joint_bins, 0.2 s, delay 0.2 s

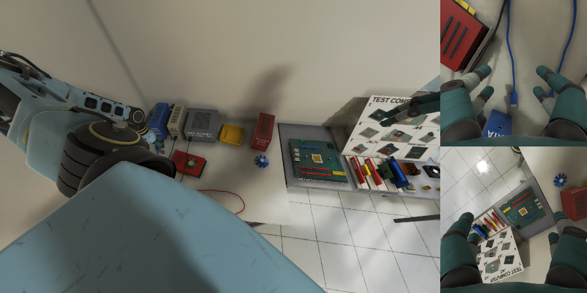R joints 94 27 -66 68 -96 115 131, 554 -173 426, 0 0 -100, 0 100 0, 112, tips 19 -66 131, 19 66 131, -19 66 131, -19 -66 131. L joints 43 108 -100 103 106 -41 -49, 173 526 61, -9 -15 -98, -86 52 0, 65, tips 19 40 131, 19 -40 131, -19 -40 131, -19 40 131. Torso joints 803. Base. Head 40 58. Camera 106 46 688, 40 34 -85, 64 -77 0

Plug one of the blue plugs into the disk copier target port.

128 128 128 128 128 128 128 255 128 128 128 128 128 128 128 128 128 128 128 128 128 128 128 128 128 128 128 225 128 139 128 128 115 128 128 115 128 128 141 128 128 128 128 128 128 128
